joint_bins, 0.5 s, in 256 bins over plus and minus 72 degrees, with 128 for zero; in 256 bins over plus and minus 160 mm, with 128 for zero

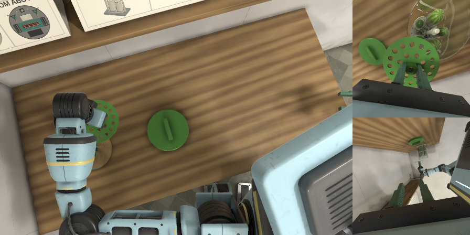R joints 48 71 -35 118 149 -49 -80, 400 -188 268, 7 99 -14, -100 7 0, 38. L joints 131 96 -99 96 89 -101 -19, 346 616 239, 1 -1 -100, 32 95 0, 26. Torso joints 455. Base. Camera 184 353 1118, 19 0 -98, 0 -100 0

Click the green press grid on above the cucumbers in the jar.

128 128 128 128 128 128 128 87 137 144 127 120 119 121 92 1 129 128 128 128
